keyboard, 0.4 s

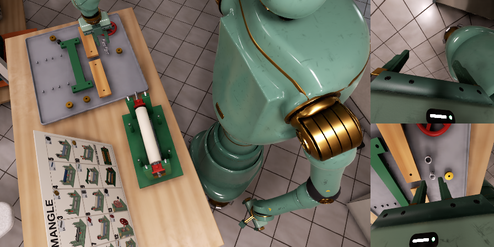R -343 827 761, 0 100 0, 93 0 38, 30. L 311 1244 102, -1 100 -1, -35 0 94, 110. Base. Camera 1765, 1 91 42, 100 -1 0

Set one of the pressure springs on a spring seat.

R> d1 f19
